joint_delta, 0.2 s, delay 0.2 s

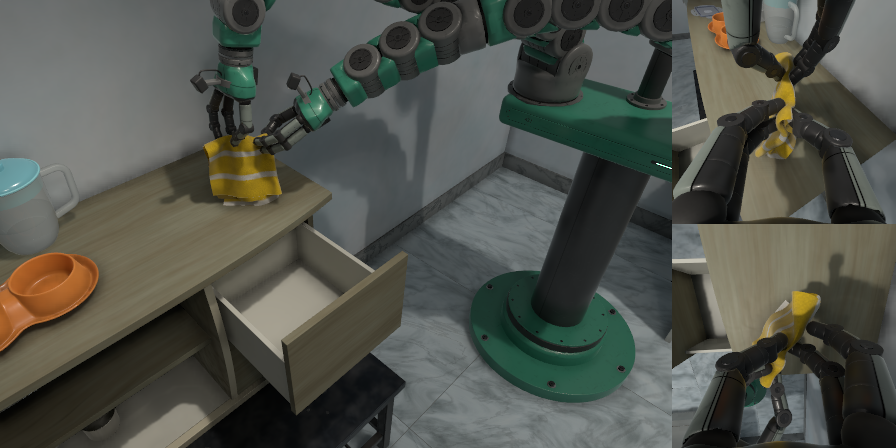R joints 20 25 0 -2 0 34 72, 832 -485 947, 17 -6 -98, -3 -100 5, 7, tips 0 -4 143, 12 32 146, -12 9 148. L joints -36 23 -8 10 131 -6 -26, 781 -460 929, 74 -46 -49, -51 -86 3, 0, tips 0 8 146, 12 -7 147, -12 -7 147. Camera 1279 233 1407, -55 -55 -64, -70 72 -2

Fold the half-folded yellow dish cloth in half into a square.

R500505501492499504497493t500507496i500500500m500486495 L496504503495505498489500t500481490i500515493m500515493
